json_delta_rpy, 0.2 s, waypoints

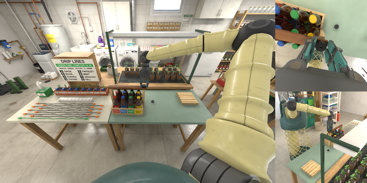R 685 -374 1074, 0 0 -100, -52 -86 0, 35. Base. Camera 128 -39 1515, 70 -34 -62, -44 -90 0

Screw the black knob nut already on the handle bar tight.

{"arm": {"position": {"x": 0.2, "y": 0.4, "z": -0.3}, "rotation": {"roll": 0.0, "pitch": 0.0, "yaw": 3.6}, "grip": 0.01}, "base": {"forward": 0.0, "left": 0.1, "turn_left": 0.0}}
